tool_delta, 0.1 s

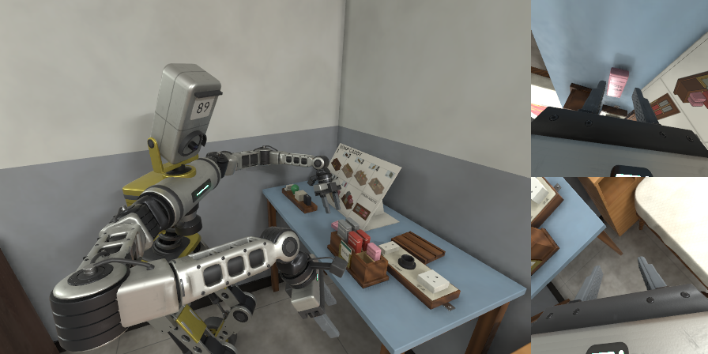R 115 477 373, 50 87 -5, -18 4 -98, 62. L 266 551 938, 21 90 -39, 88 0 48, 47. Base. Camera 628, -2 38 92, 100 5 0

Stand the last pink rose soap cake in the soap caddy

R500500500500500500500 L501500505500500500515 B500500500
